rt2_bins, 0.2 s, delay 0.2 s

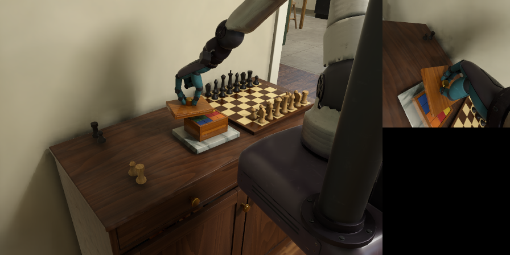R 553 63 129, 0 0 -100, 79 62 0, 15, tips 15 30 124, 24 60 125, 6 60 125, -10 42 56, -22 41 51. Base. Camera -211 449 537, 77 -39 -51, -46 -89 -1

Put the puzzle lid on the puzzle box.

0 122 115 126 128 128 140 254 128 128 128 128 128 128 128 128 128 128 128 128 128 128 128 128 128 128
